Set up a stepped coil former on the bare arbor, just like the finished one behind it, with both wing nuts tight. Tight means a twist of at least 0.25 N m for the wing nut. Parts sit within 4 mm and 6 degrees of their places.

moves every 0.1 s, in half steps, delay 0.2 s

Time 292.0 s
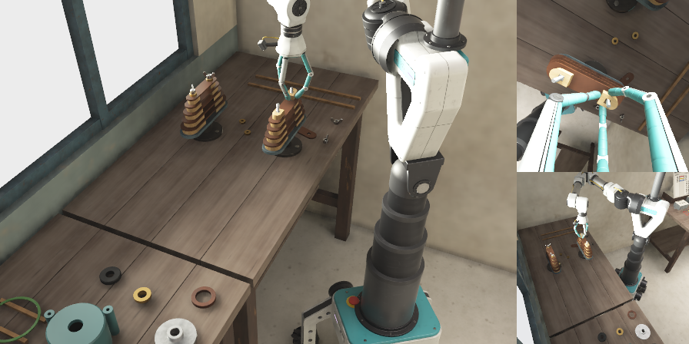C540 R524724608499600504548497588021t500488698i517508699m483509699e597640658

Rt500497500i496500499m503499499
Rt500490501i502503500m498502500
Rt500486501i505505500m494505500
Rt500489501i505505500m494505500
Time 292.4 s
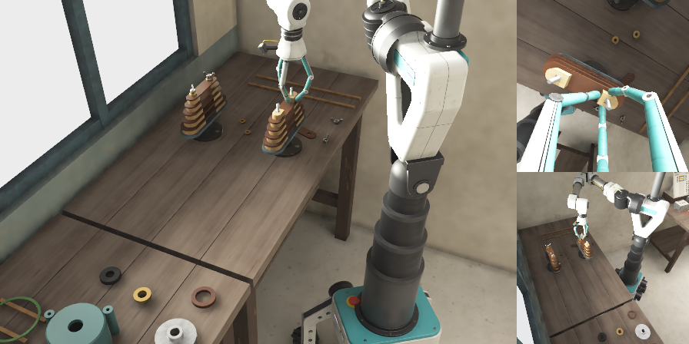C540 R524726608499600504548497588023t500486698i518508699m482509699e597640658

Ri504504501
Ri502501500m499501500
hold
hold
R501490497
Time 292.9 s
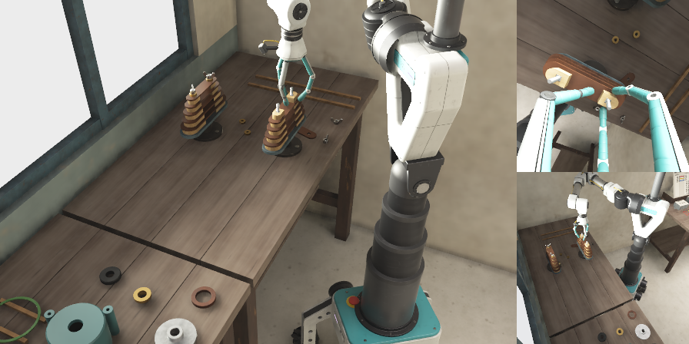C540 R525726608499600504548497588041t500473699i524513699m476514699e597640658

R499476498e511506499
R496452511499502503500
R490438529500504504500t500497500i502502500m497501500
R481444565498506510500
R474470591498510514500e569496482
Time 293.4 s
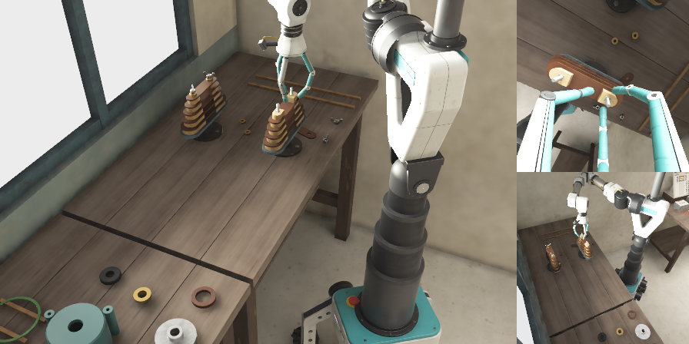C540 R524722609498600504548497587042t500473699i524513699m476514699e598641658

R469514605497512517500t500499500e564506482
R469556600499512516500
R476588572499508512500
R485606543
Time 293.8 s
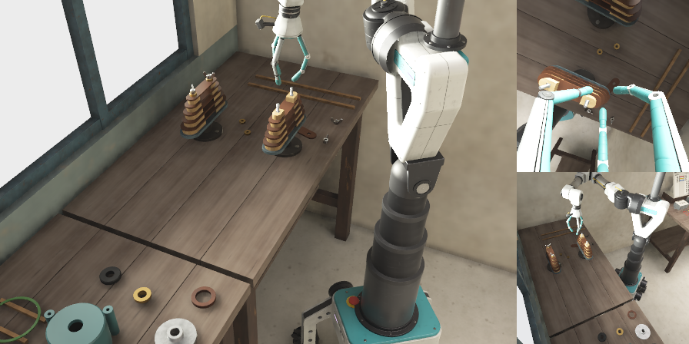C540 R519716623491600503553502585047t500470699i526515699m474515699e608640655

R495614516e485512505
R497614504e478516509
R498610496e470516511
R500602496e465512511
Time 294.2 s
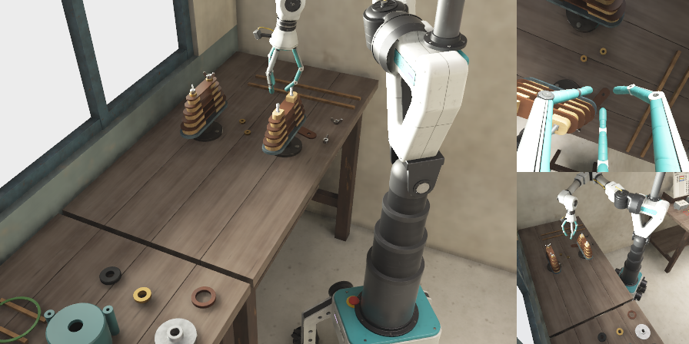C540 R515733633487599502556505583048t500470699i526515699m474515699e609641655

R502576495501500502500
R503548496
hold
R501508497
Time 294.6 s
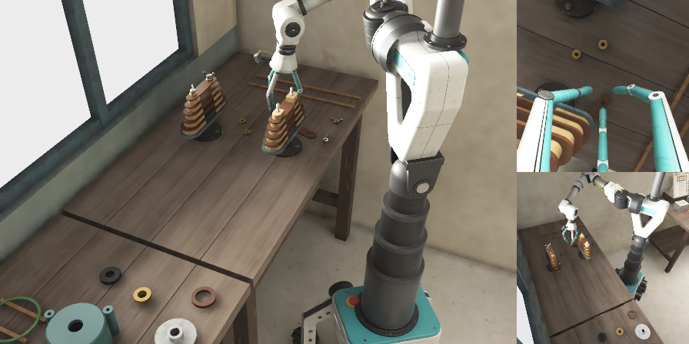C540 R515751633487599503556505583048t500470699i526515699m474515699e604644657

hold
hold
hold
hold
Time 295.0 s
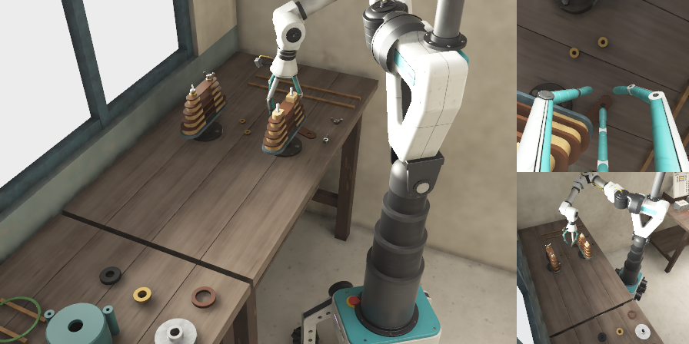C540 R515754633486599503556506583048t500470699i526515699m474515699e603644657

hold
R502510499
R503522501
R503530501
R502532499
R501528497
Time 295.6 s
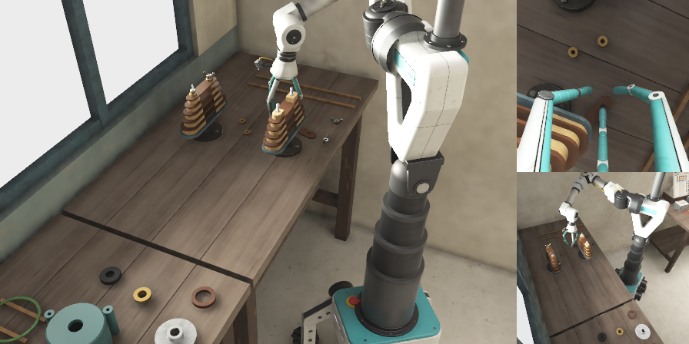C540 R515756633486599503556506583048t500470699i526515699m474515699e602644657

R501524497
R501516497
R501512497
R500508500
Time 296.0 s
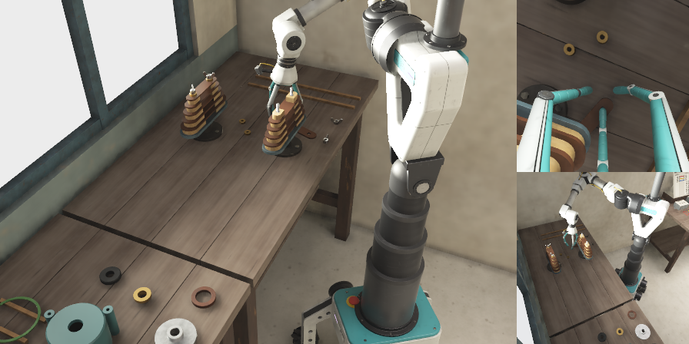C540 R515761633486599503556506583048t500470699i526515699m474515699e599644658

R498506505
R490504516m499501501e498506501
R483502529m499502502e498510501
R477502540
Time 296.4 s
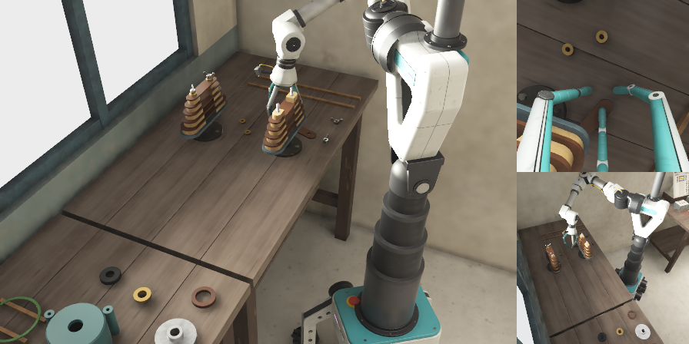C540 R515762634486599503556506583047t500470699i526515699m474513698e598644658

R475504544m499503501
R472506547m500503501
R472506547
R471506550m500504501
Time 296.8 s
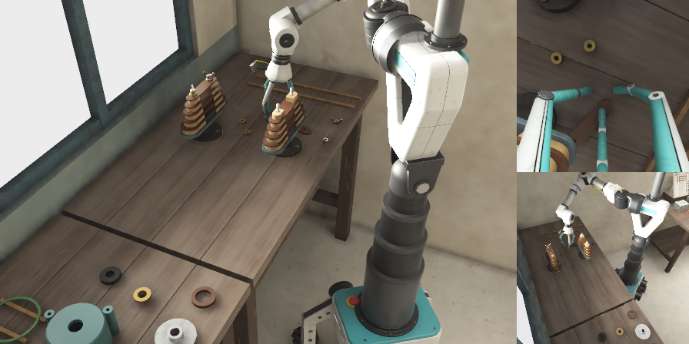C540 R510761641487599503556506583047t500470699i526515699m473514699e597646658

R473506549
R474506546
R476506541e486512503
R482506531m500504501
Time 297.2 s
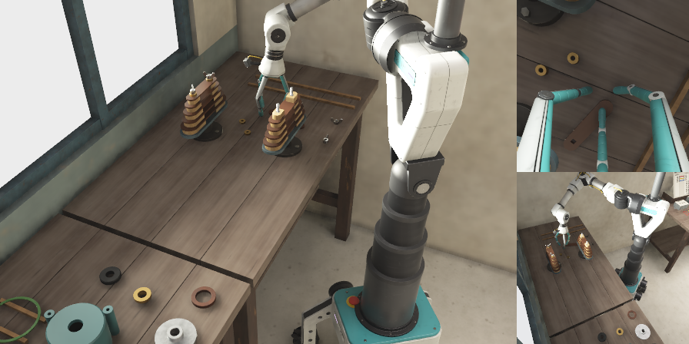C540 R505762649487599502556505583048t500470699i526515699m473514699e594646659

R489506519m501505502
hold
R499506503
hold
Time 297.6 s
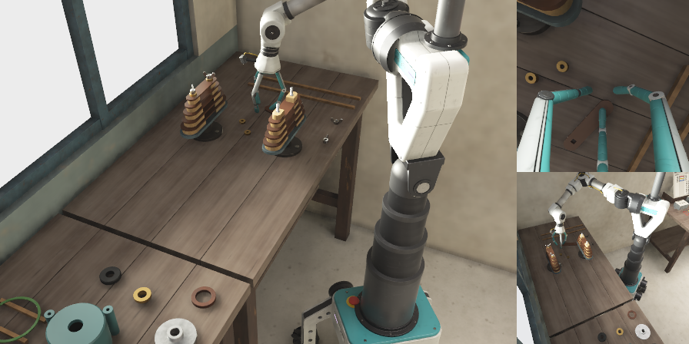C540 R502761654487599502556505583047t500470699i526515699m474515699e592648659

Rm499504501
hold
R501506502
R501500502501500502500
R502490504
R506470499500502500500m498504501
R513454491499506498500t500497500i503501500m496503500
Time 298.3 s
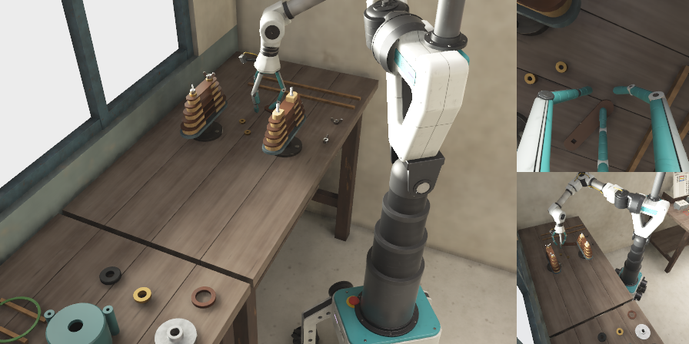C540 R502761654487599503556505583047t500470699i526515699m474516700e592648659

R537460480498514492500t500496500i504502500m496500499
R558478469498520487500m498498499e530492494
R574494464496524484500
R573500462496526484500t500499500m500499500
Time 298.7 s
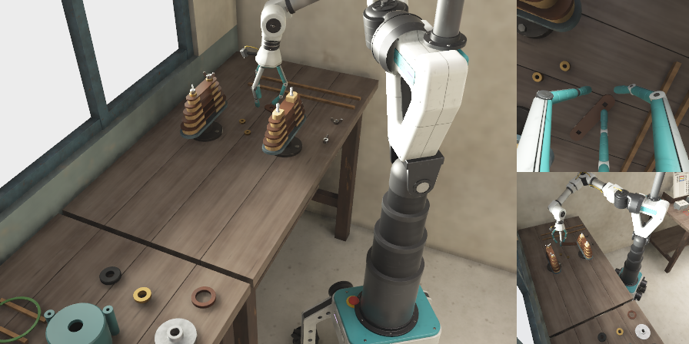C540 R505755654488599503559505581054t500467699i528516699m471520700e596646659

R556500470497520486500
R537502480499512489500
R517502489
R506502495499502498500
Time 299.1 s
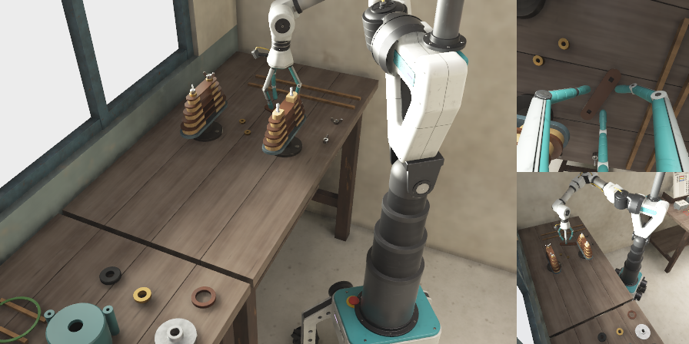C540 R518755648498600502571500571056t500465699i530517699m470518700e601644658

hold
hold
hold
R502514499500502500500
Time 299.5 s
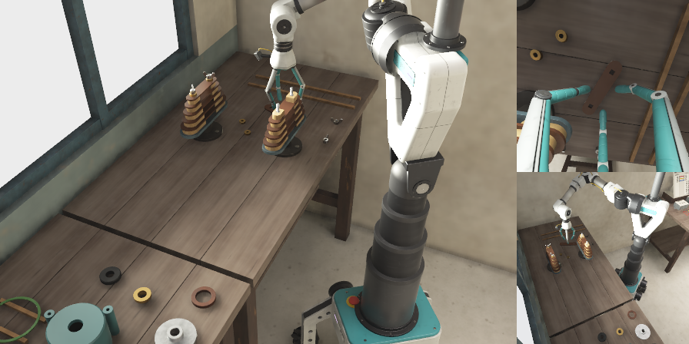C540 R520755647500600502572499569056t500465699i530517699m470518700e601643657

R504528500
R504538500
R502536499500502500500
R501530497e484512504
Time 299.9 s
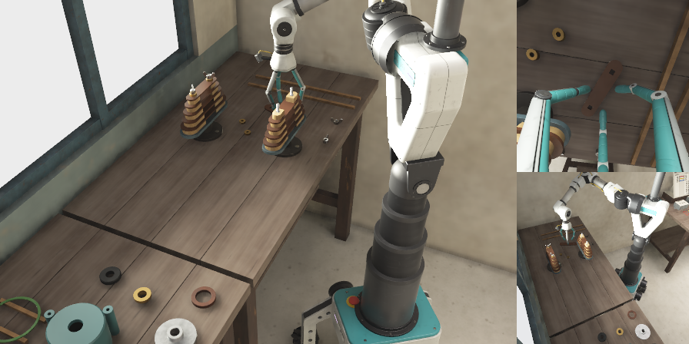C540 R520758647500600502573499569056t500465699i530517699m470518700e601643658

R500522496e490514503
Re496508502
hold
hold
